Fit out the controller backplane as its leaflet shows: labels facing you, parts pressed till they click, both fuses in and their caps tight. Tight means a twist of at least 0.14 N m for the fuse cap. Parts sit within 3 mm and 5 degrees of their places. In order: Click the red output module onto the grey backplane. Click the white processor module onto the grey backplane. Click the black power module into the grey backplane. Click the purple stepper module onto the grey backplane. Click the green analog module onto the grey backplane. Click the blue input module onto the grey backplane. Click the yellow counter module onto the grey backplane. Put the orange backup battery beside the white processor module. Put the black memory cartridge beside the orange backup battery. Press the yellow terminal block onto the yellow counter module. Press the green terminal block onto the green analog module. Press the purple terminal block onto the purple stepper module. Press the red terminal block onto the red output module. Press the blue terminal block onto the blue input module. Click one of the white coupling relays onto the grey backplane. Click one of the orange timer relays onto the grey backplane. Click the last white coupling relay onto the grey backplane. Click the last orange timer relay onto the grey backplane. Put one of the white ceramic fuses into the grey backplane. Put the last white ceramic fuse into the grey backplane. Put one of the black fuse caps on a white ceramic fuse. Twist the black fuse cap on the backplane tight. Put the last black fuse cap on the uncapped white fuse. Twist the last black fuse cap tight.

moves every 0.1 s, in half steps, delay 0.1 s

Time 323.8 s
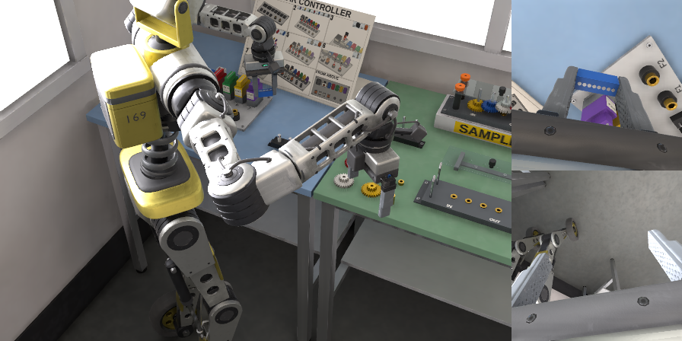C542 R545722476500600500537500407110e484685441 L494781653501600500401501484043e429724685

L409482584499446501500
L408492586500446500500
L408498589500446500500
L408500589500446500500
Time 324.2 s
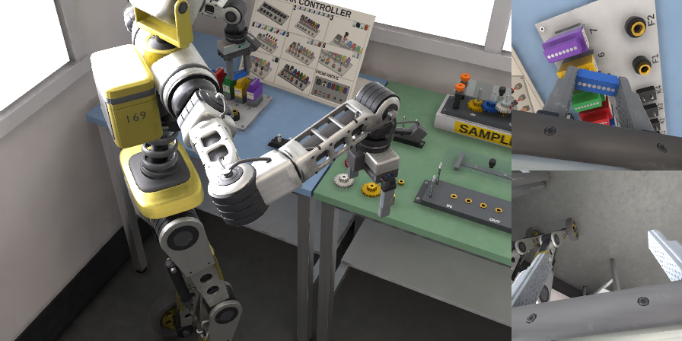C542 R544722476500600500537500407110e484685441 L475777671500600500415500447043e406706687

L412506584500448500500
L418514576500452500500e456440476
L436522560500462500500
L462530538500478500500
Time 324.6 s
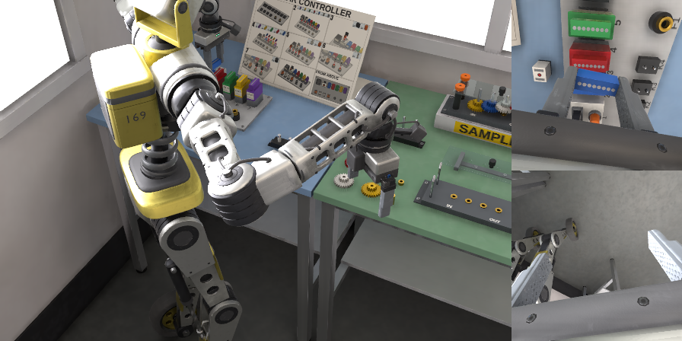C542 R545722476500600500537500407110e484685441 L456778688500600500441500419043e393688682

L479528518501490501500
L491514506501496501500
hold
hold
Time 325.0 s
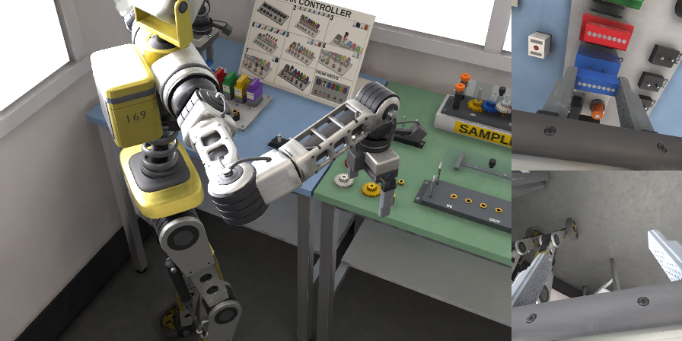C542 R545722476500600500537500407110e484685441 L450783693500600500451500413043e392687682

hold
L503510500
L504518499
L503520500
L500518500
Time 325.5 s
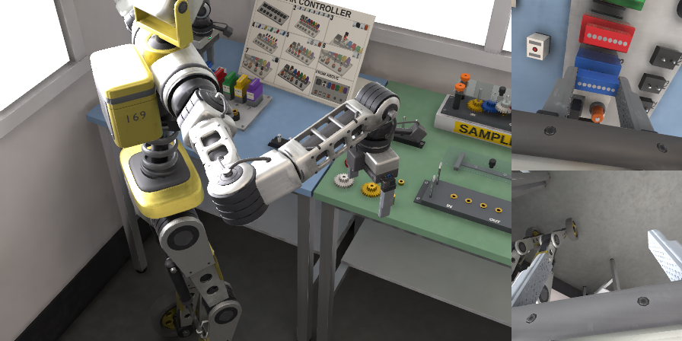C542 R544722476500600500537500407110e484685441 L451785693500600500450500413043e393688682

L500516500
L500514500
L500514500
L501516499
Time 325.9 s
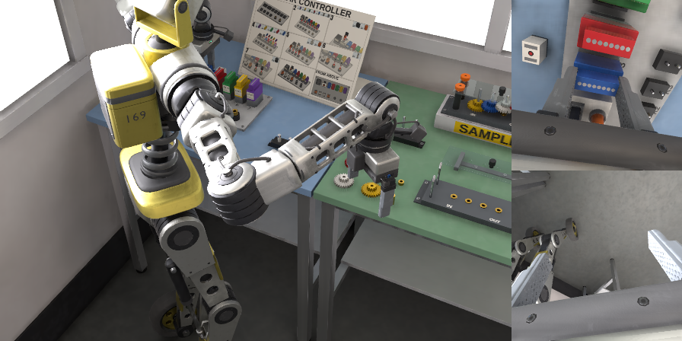C542 R544722476500600500537500407110e484684441 L450788693500600500450500413043e394690683

L500518500
L500516500499500499500
L500510500
L500504500
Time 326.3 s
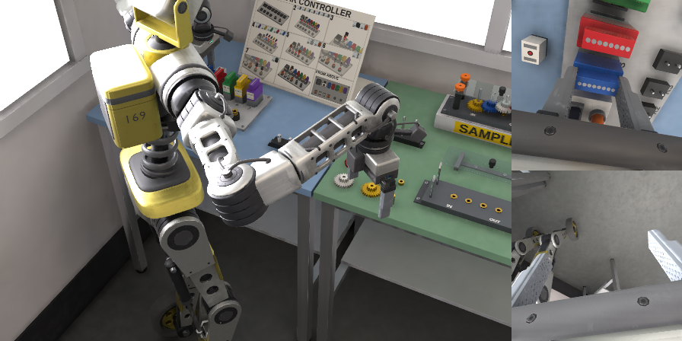C542 R544722475500600500537500407110e484684441 L450788693500600500450500413043e394690683

hold
L501502499
hold
hold
L501502499500500500514
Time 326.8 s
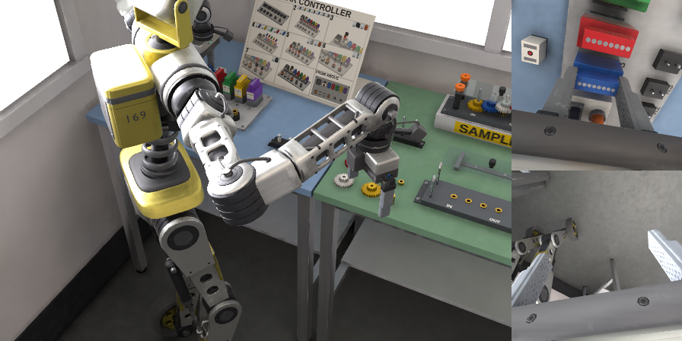C542 R544722476500600500537500407110e484685441 L450788693500600500450500413043e394690683

L501502499500500500510
hold
hold
L500488503500498500500
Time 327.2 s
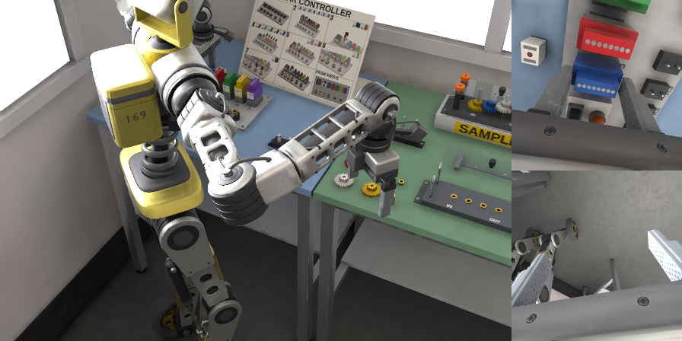C542 R545722476500600500537500407110e484685441 L451789693500600500450500413053e394690683

L501466504500494500500
L507454510500478500500
L511456520500454500500
L517470531500428500492
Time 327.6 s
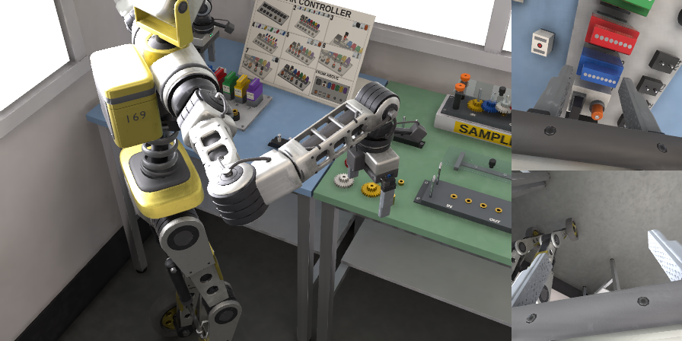C542 R544722475500600500537500407110e484685441 L452782695500600500461500408053e393687682

L521484541500408500500
L524500544499398499500
L524514547500396500500
L524524544500398500500
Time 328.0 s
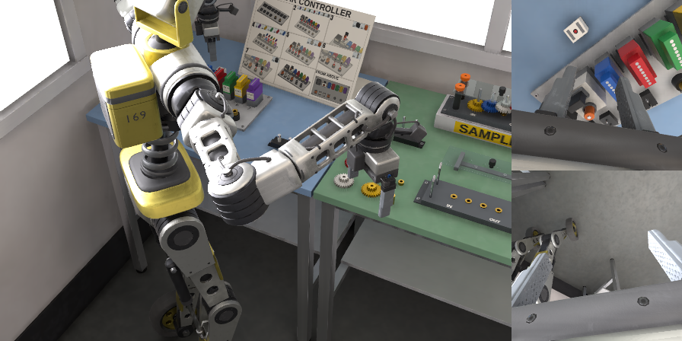C542 R545722476500600500537500407110e484685441 L456779703500600500527500404045e394690683

L521530541500404500500
L517528534501420499500
L513520524503442500500
L508512514501466501500
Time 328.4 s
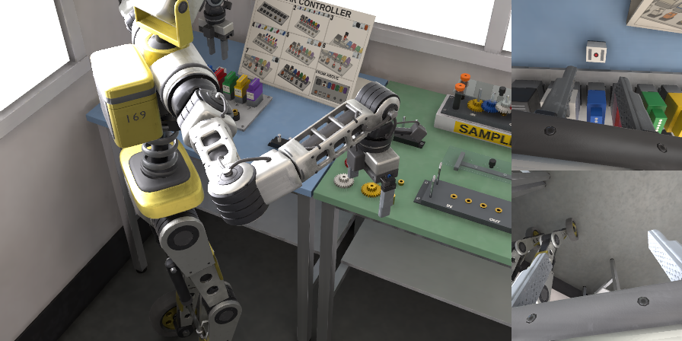C542 R545722476500600500537500407110e484685441 L460785711500600500579500439045e400698686

L504504507500486500500
hold
hold
hold
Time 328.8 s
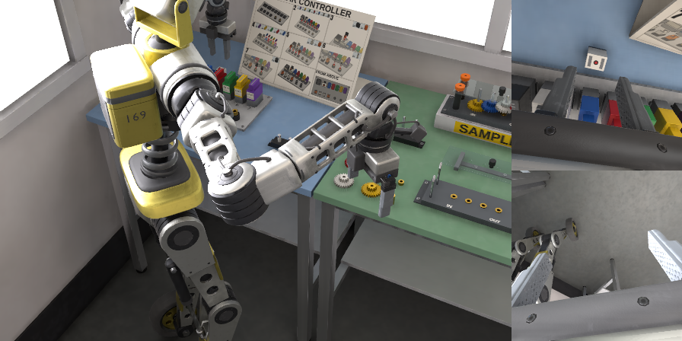C542 R545722476500600500537500407110e484685441 L461786713500600500585500448045e401700686

L500512500
L497526500
L497542500
L499552499
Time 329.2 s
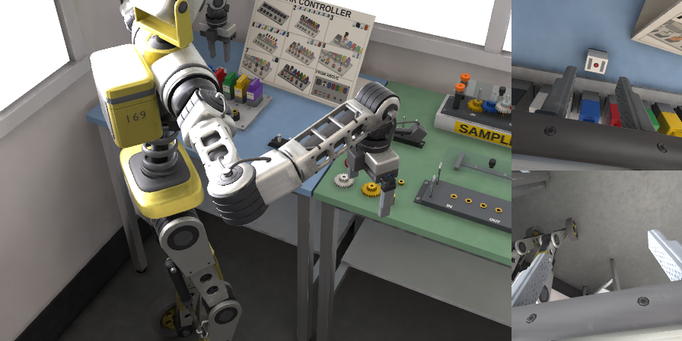C542 R545722476500600500537500407110e484685441 L460789713500600500585500448045e402701686

L500556497
L500554500
L499544501
L500530500
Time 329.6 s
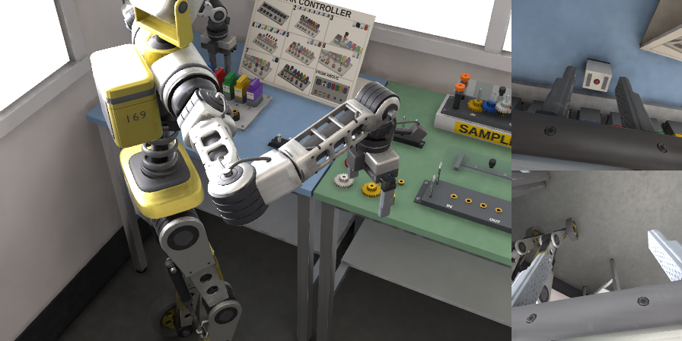C542 R545722476500600500537500407110e484685441 L460801712500600500585500448045e405706687

L500514500
L500504500500500500460
L500500500501500501460
L500498500500500500460
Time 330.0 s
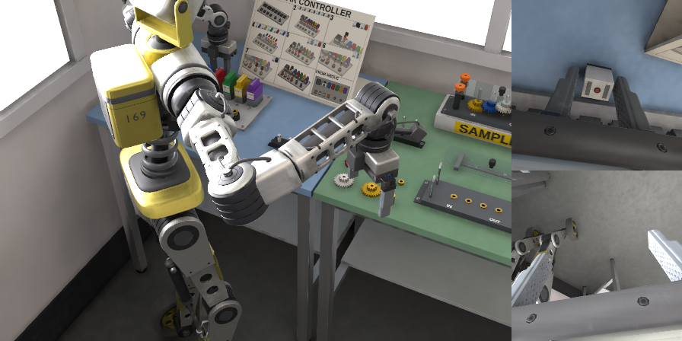C542 R545722476500600500537500407110e484685441 L460804713500600500585500448028e406709687

hold
L499496501
L499478499500502500500
L497454494500506500500
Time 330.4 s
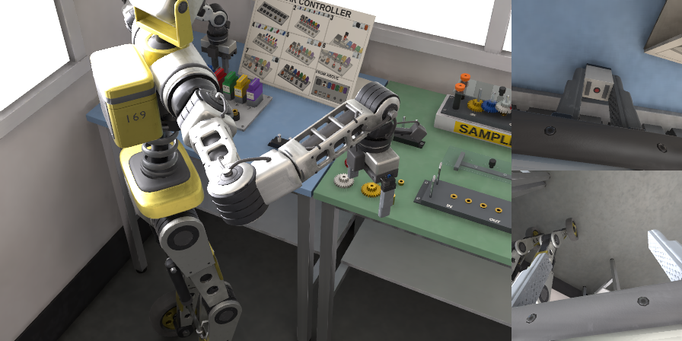C542 R545722476500600500537500407110e484685441 L460803713500600500585500447027e406709687

L490424484500518500500
L480404472500530500500
L472398463500542500500
L468406456500550500500e451426476
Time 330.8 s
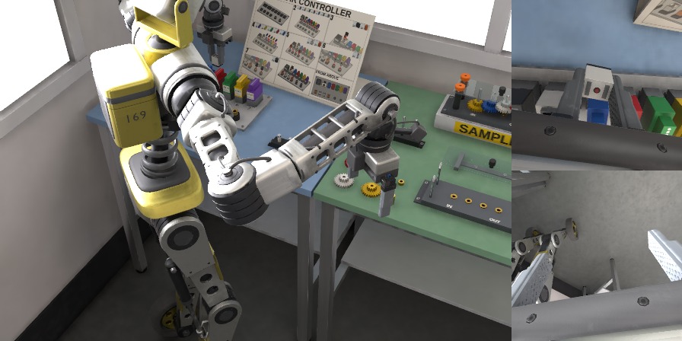C542 R545722476500600500537500407110e484685441 L457786708500600501576500435027e400698686

L461434449499560501500e452436471
L455462440499568501500
L448488430499580501500
L444508423499588501500
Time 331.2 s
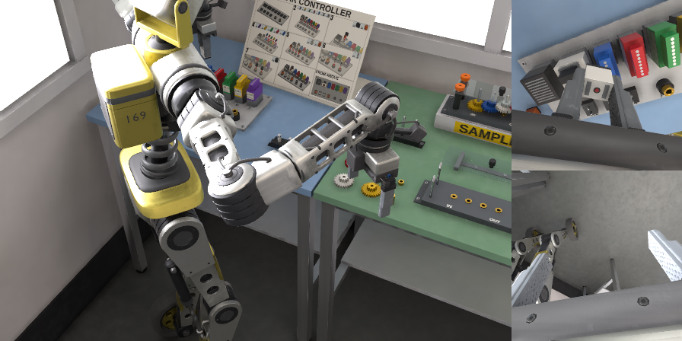C542 R545722476500600500537500407110e484685441 L449774697500600501538501408027e390683680

L444530423499588501500
L445546428499584501500
L451560436500576500500
L459564445499564499500
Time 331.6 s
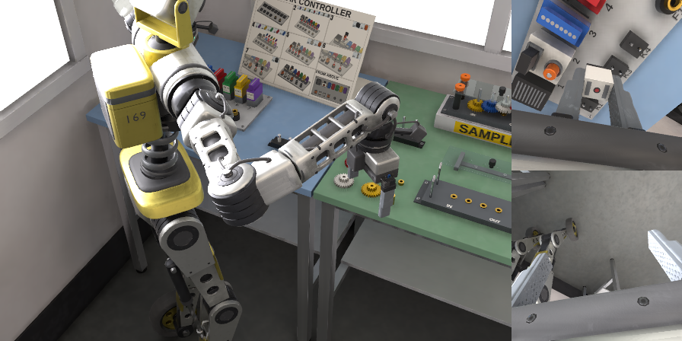C542 R545722476500600500537500407110e484685441 L437781681500600500476500403027e386675676

L473558462499542499500
L486544480500522500500
L494524494501508501500
hold
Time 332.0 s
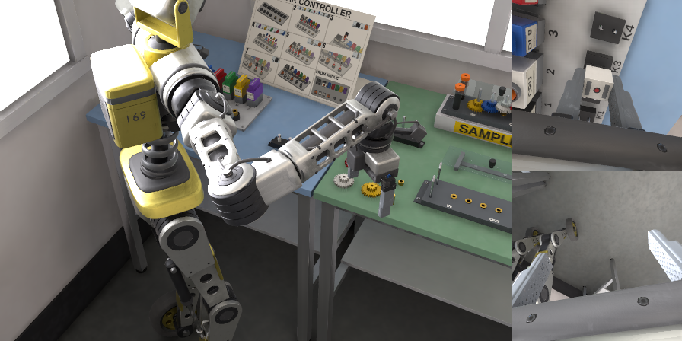C542 R545722476500600500537500407110e484685441 L432792674500600500451500413027e389678678

L500500500
hold
L500502500
L500508500
L500516500497500500500
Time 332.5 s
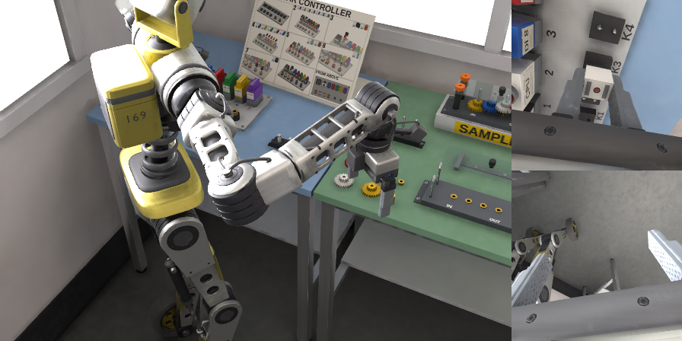C542 R545722476500600500537500407110e484685441 L432793674500600500450500413027e389679679

L500518500
L500516500500500500500
L500512500
L500512500
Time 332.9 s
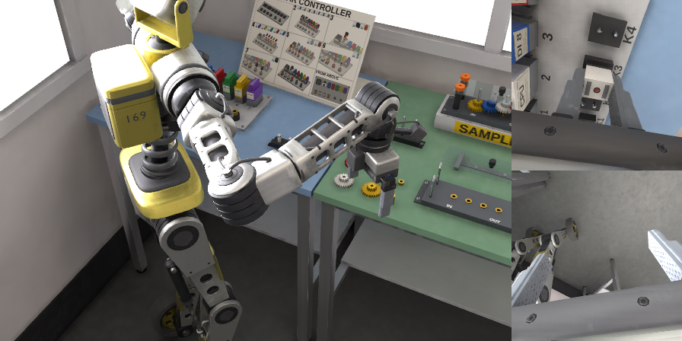C542 R544722476500600500537500407110e484685441 L432796674500600500450500413027e391682680

L500516500
L500518500
L500520500
L500518500
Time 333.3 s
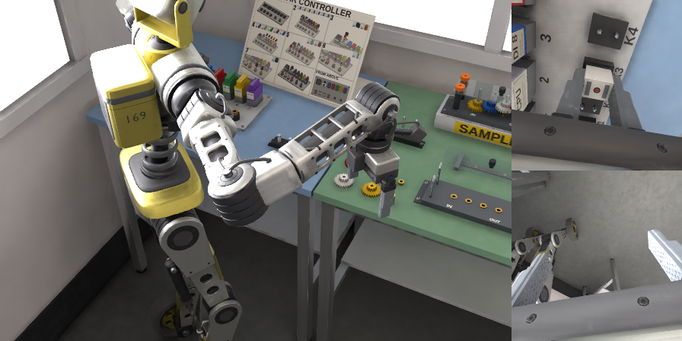C542 R545722475500600500537500407110e484685441 L432798674500600500450500413027e391684681

hold
hold
L500512500
L500506500
L500502500
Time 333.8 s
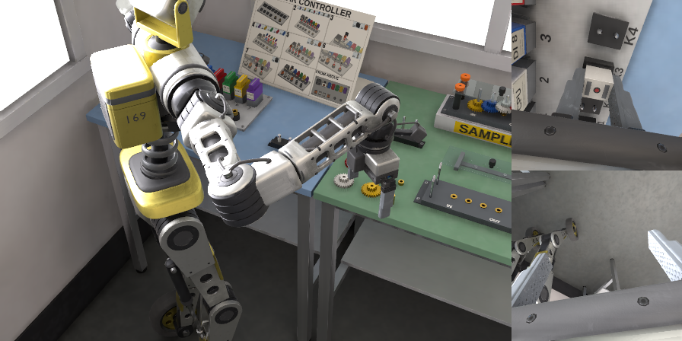C542 R544722475500600500537500407110e484685441 L432798674500600500450500413027e391684681

L500498500
hold
hold
L500498500500500500514
L500498500500500500510
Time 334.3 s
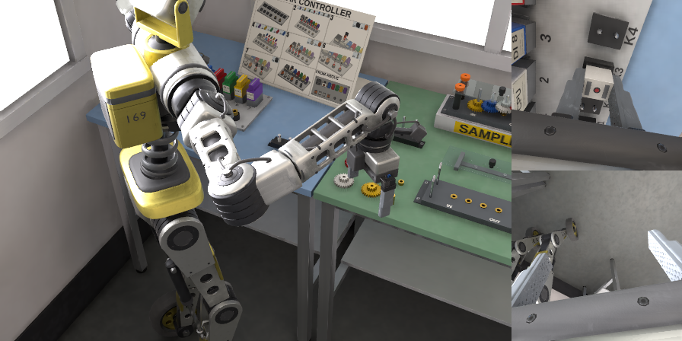C542 R545722476500600500537500407110e484685441 L432798674500600500450500413028e391683681

hold
hold
L500496500
L499480501
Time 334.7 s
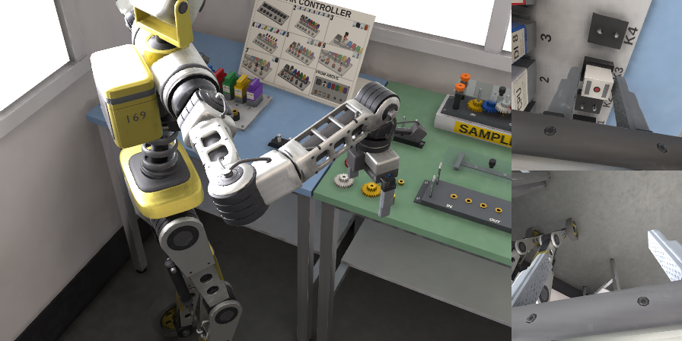C542 R545722476500600500537500407110e484685441 L432797674500600500450500413037e391683681

L494462506e483470483
L480452517500500503500e478456474
L462454529503500506500
L437468548506500509500
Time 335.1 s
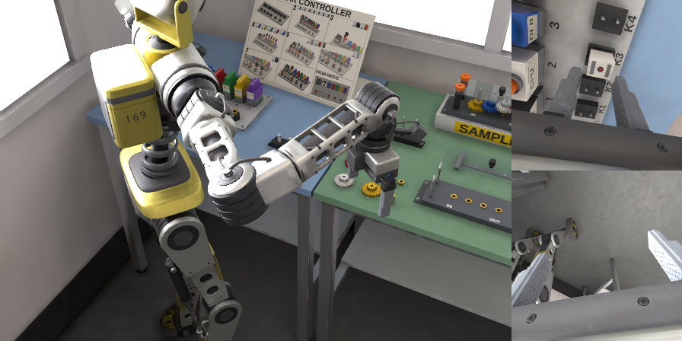C542 R544722476500600500537500407110e484685441 L429789677499600500450499413037e388677677

L418482562506500511500
L406494573507500513500
L405498574508500514500
L409496570508500514500e496490493
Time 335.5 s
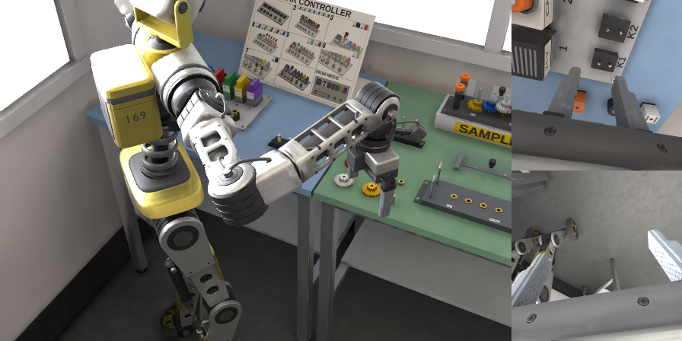C542 R544722476500600500537500407110e484685441 L412786690491599505450500413037e387668672

L416496563507500513500
L436498549506500509500
L459500532504500507500
L482498515
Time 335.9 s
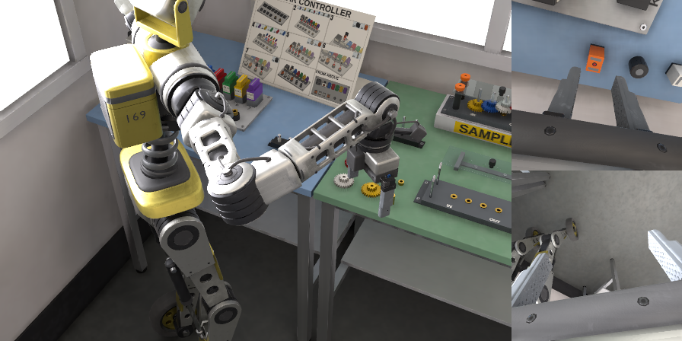C542 R544722476500600500537500407110e484684441 L396785702483598509451500413037e386666672

L493500504
L499500501
hold
hold
L500512500
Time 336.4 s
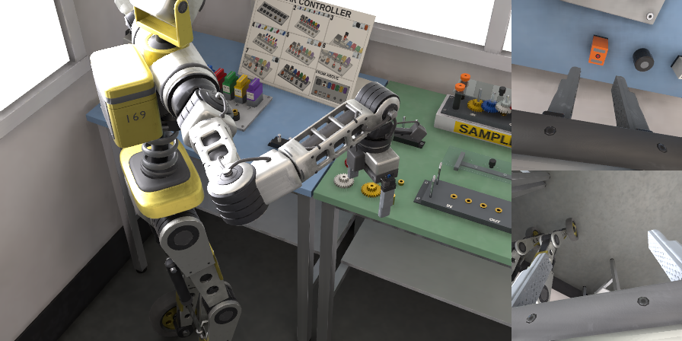C542 R544722476500600500537500407110e484684441 L394785703482598510451500413037e386666672

L499526501
L497542503
L496552501
L496556501
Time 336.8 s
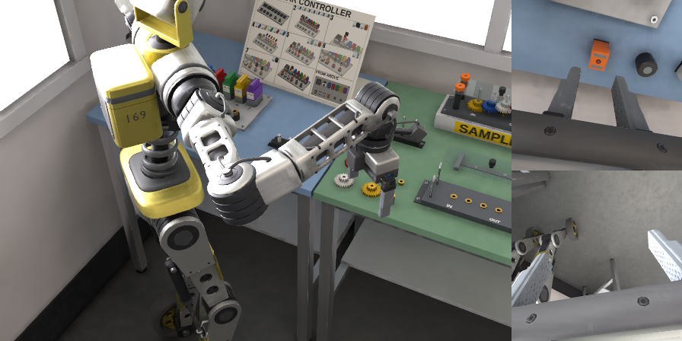C542 R545722476500600500537500407110e484684441 L394790703482598510450500413037e387670674

L499552501501500499500
L500542500
L500528500
L500514500
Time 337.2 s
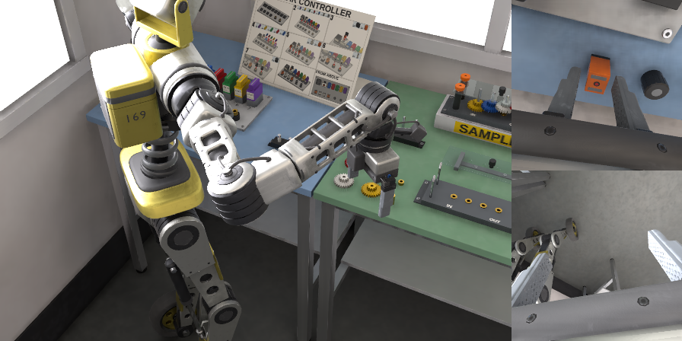C542 R545722476500600500537500407110e484684441 L394801703482598510451500413037e390679679

L500504500501500501463
hold
hold
hold
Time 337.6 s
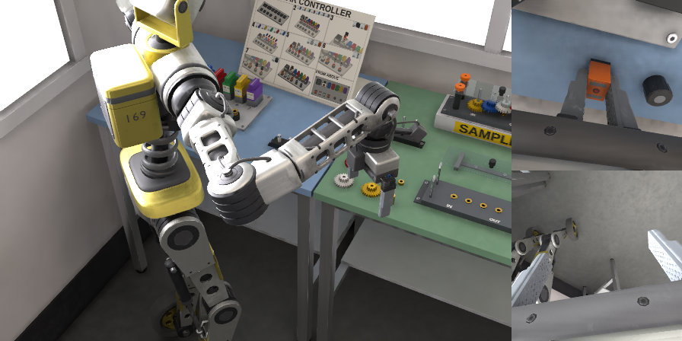C542 R545722476500600500537500407110e484684441 L394803703482598511450500413021e390681680

L500496500
L503480497500498500500
L510462493500492500500
L524452482500476500500
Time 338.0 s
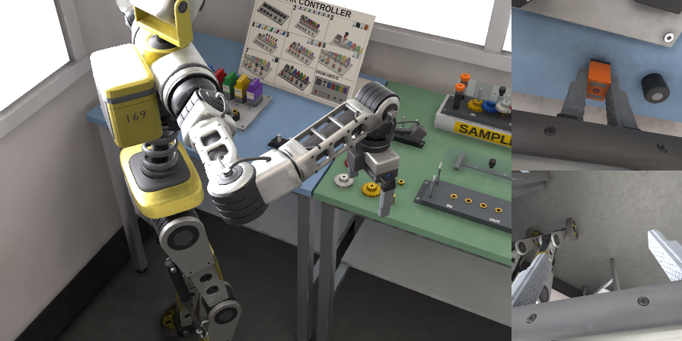C542 R544722476500600500537500407110e484684441 L394800703482598511452500413021e390679679

L541450468499460499500
L560452455499444499500
L572456445500430500500e487490487
L580462438500424500500
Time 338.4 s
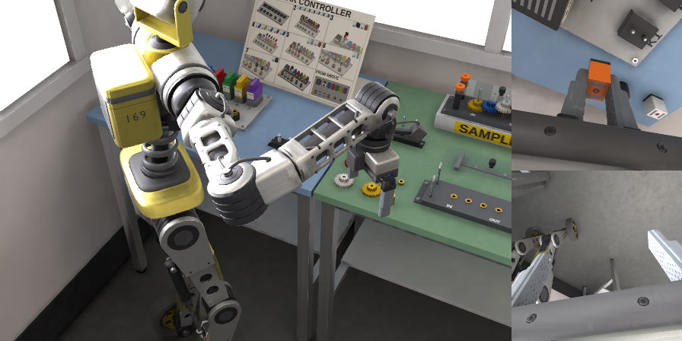C542 R544722476500600500537500407110e484684441 L404790696480598504483501401021e388672675

L581468437499422499500
L584474437497422500500
L587480437497420500500
L587488437500420500500
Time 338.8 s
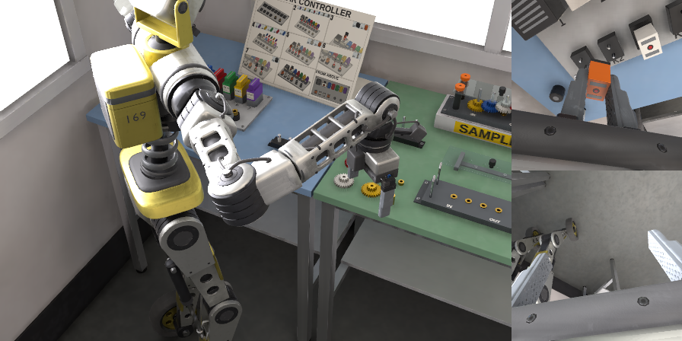C542 R545722476500600500537500407110e484685441 L422783682481598492539500408021e387673675

L584502440500422500500
L574524447500432500500
L560540458500446500500
L537544475500466500500
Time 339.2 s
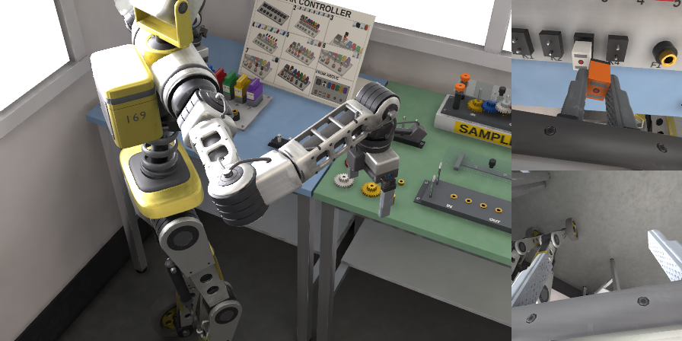C542 R545722476500600500537500407110e484685441 L439785670487598484580501440021e391682680

L518538487499482499500
L506524494500492497500
L501508499
hold
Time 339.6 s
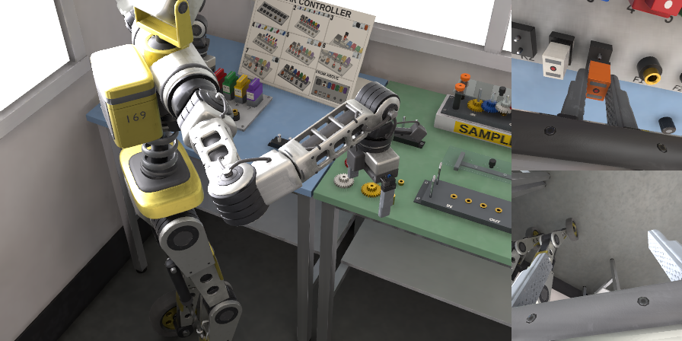C542 R545722476500600500537500407110e484685441 L442792668490598482587500450021e394690683

hold
L501508501
L500518503500500503500
L499518501
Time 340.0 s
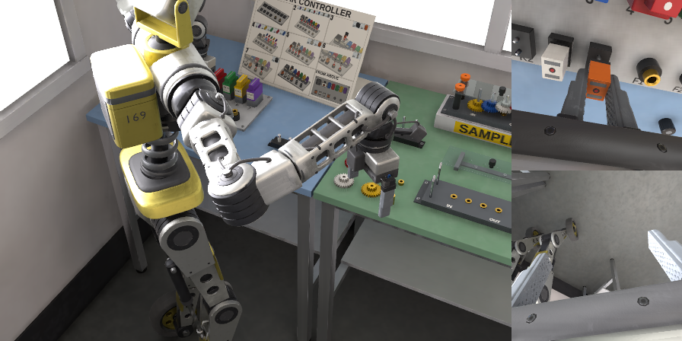C542 R544722476500600500537500407110e484685441 L442793668490598482587500450021e395690683

L500514500
L500512500
L501514501
L501514501
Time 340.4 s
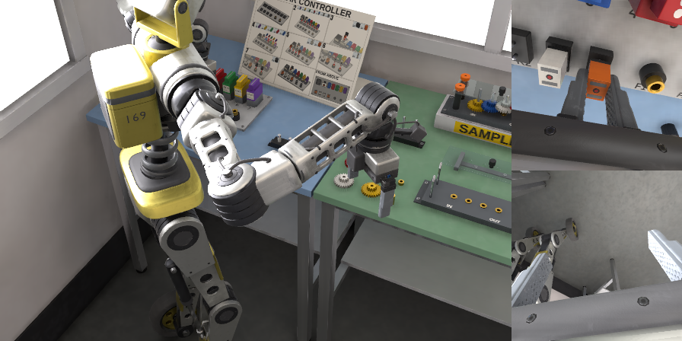C542 R544722475500600500537500407110e484685441 L442796668489598482587501450021e396693684

L501516501
L500520503
L499520501
hold
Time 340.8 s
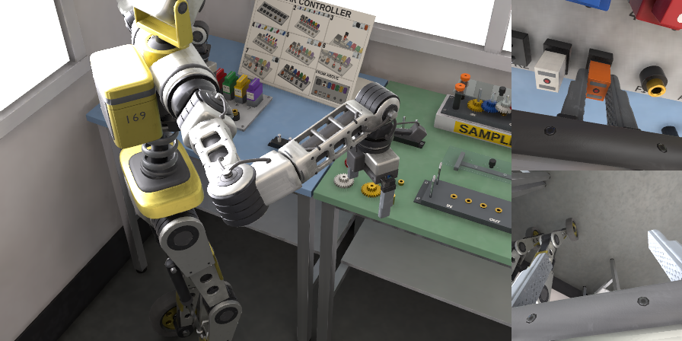C542 R544722475500600500537500407110e484685441 L442797668489598482587501450021e396694685

hold
L500512503
L500506503
L500502503
L500498503
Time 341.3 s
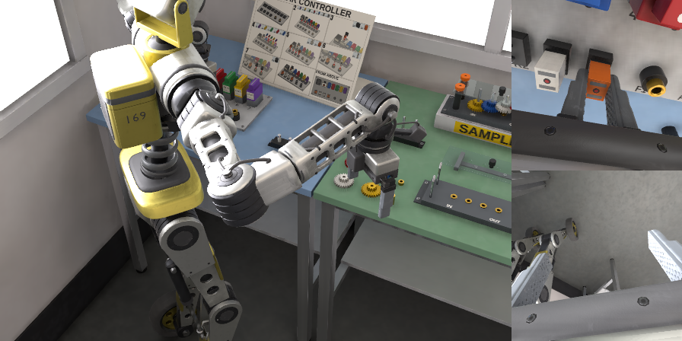C542 R544722475500600500537500407110e484685441 L442797668489598482587501450021e396694684

hold
hold
L500498503500500500514
L500498503500500500510
hold
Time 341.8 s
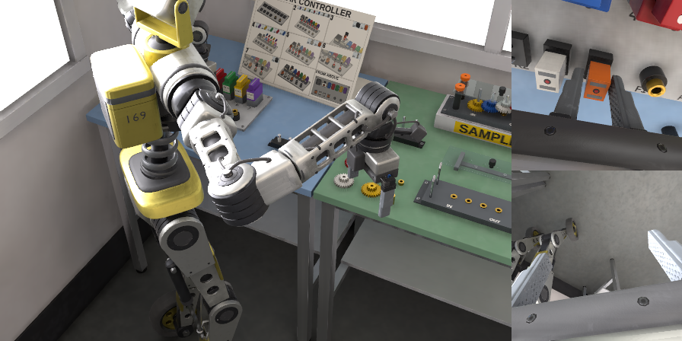C542 R545722476500600500537500407110e484685441 L442797668489598482587500450033e396694684

hold
L499488499
L496466499
L480450500
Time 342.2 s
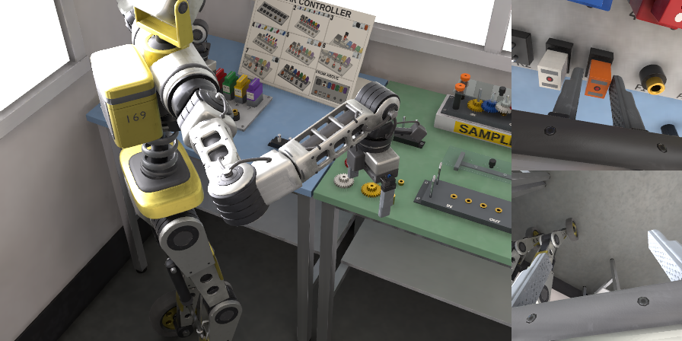C542 R545722476500600500537500407110e484685441 L442795668489598482587500450031e396693684

L458446503
L429458505e458426463
L398476508500498500500
L378492508500498500508
